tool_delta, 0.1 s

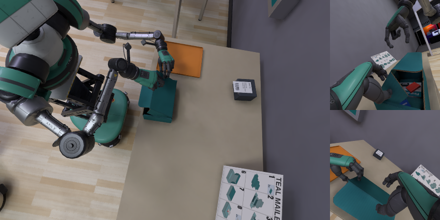R -24 730 388, 12 99 6, 99 -12 -8, 57, tips 15 10 124, 24 83 126, 6 83 125, -10 40 66, -21 39 60. L 36 838 503, 1 72 -69, -40 63 66, 31, tips 16 -23 124, 23 -69 125, 6 -70 125, -10 -40 66, -21 -39 60. Base. Camera 1756, 5 94 33, 100 -5 0

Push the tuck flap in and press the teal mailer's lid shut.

R545499500505493508501t500500500i500501500m500499500r500500500l500500500 L500501500500500500484t500497500i499505498m500501500r500500500l500500500 B500500500
